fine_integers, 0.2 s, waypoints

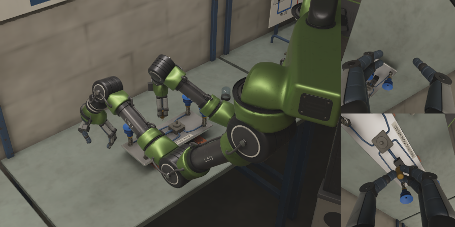R 595 -222 179, -5 5 -100, -60 80 7, 4, tips 0 -11 145, 12 12 146, -12 9 146. L 690 55 206, -7 -1 -100, 98 17 -7, 64, tips 0 41 145, 12 -40 146, -12 -40 146. Base. Camera -142 1070 1284, 38 -70 -60, -89 -46 -2
59505,-22176,17878,9851,-29505,-1015,434,0,-1091,14451,1152,1220,14613,-1151,885,14633,68966,5500,20638,-19902,-23751,831,6385,0,4123,14544,1152,-3973,14619,-1151,-3970,14634,0,0,0

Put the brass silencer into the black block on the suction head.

60378,-20556,15494,9937,-29529,-1043,0,0,-198,14151,1152,436,14324,-1152,211,14338,68962,5486,20638,-19900,-23749,832,6422,0,4134,14540,1151,-4006,14621,-1151,-3983,14631,8,6,2
